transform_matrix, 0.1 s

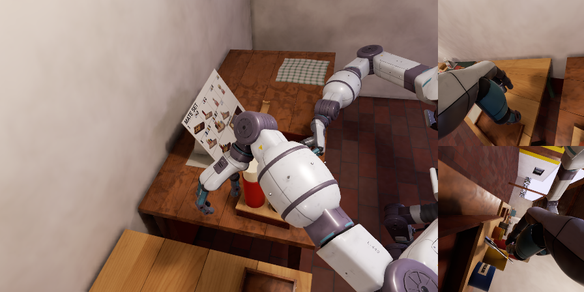R 618 20 125, 77 57 -29, -58 81 3, 0, tips 21 50 152, 30 63 154, 6 64 153. L 776 407 313, 0 0 -100, -70 -72 0, 64, tips 22 -16 153, 30 -100 155, 5 -100 155. Base. Camera 525 887 1027, 31 -66 -69, -94 -31 -13
right matrix: -0.253 -0.585 0.771 0.618 -0.142 0.810 0.568 0.020 -0.957 0.034 -0.288 0.125; gripper: 0.000; thumb: 0.021 0.050 0.152; index: 0.030 0.063 0.154; middle: 0.006 0.064 0.153
left matrix: 0.719 -0.695 -0.001 0.776 -0.695 -0.719 -0.003 0.407 0.002 0.003 -1.000 0.313; gripper: 0.064; thumb: 0.022 -0.016 0.153; index: 0.030 -0.100 0.155; middle: 0.005 -0.100 0.155
base: 0.000 0.000 0.000

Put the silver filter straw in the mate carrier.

right matrix: -0.274 -0.584 0.764 0.620 -0.163 0.811 0.562 0.021 -0.948 0.029 -0.317 0.126; thumb: 0.022 0.050 0.152; index: 0.029 0.065 0.154; middle: 0.006 0.070 0.154
left matrix: 0.719 -0.695 -0.001 0.776 -0.695 -0.719 -0.003 0.407 0.001 0.003 -1.000 0.313; thumb: 0.021 -0.016 0.153; index: 0.030 -0.101 0.155; middle: 0.006 -0.100 0.155
